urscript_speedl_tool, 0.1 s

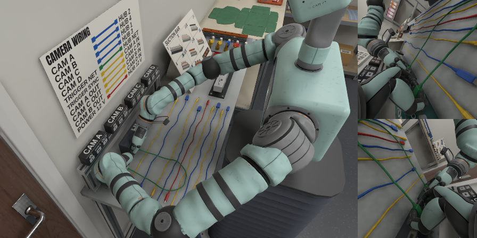R -170 796 599, -29 95 9, -32 -1 -95, 7, tips 16 26 91, 15 53 92, 5 38 53. L -203 796 508, -27 96 12, -38 1 -93, 7, tips 17 -26 91, 15 -53 93, 5 -38 53. Base. Camera 829, 0 72 70, 100 0 0

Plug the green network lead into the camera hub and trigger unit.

speedl(in_tool([0.037, -0.001, -0.089, 0.02, 0.00, 0.04]), a=5) # right
rq_move(224) # right
set_thumb([0.000, 0.000, 0.000]) # right
set_index([0.000, 0.000, 0.000]) # right
set_middle([0.000, 0.000, 0.000]) # right
speedl(in_tool([0.036, -0.001, -0.072, -0.03, -0.04, -0.03]), a=5) # left
rq_move(225) # left
set_thumb([-0.006, 0.010, 0.000]) # left
set_index([0.000, -0.013, -0.004]) # left
set_middle([0.000, 0.000, 0.000]) # left
set_base([0.000, 0.000, 0.00])
